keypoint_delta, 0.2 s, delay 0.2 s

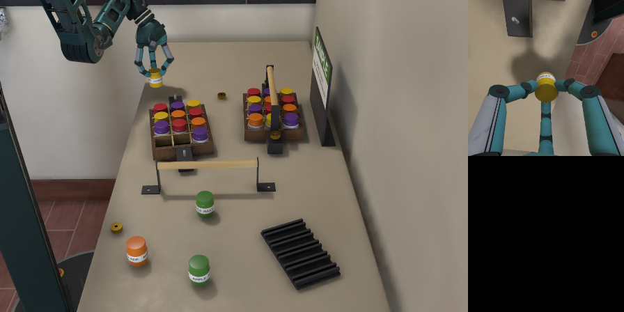R -254 703 1429, 0 100 0, -95 0 30, 32, tips 0 -24 151, 21 12 152, -20 12 152. Base. Camera 1632, 0 59 81, 100 1 0

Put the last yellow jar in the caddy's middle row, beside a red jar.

R523440431487500510513501491t500528484i464479474m535479474 B500500500
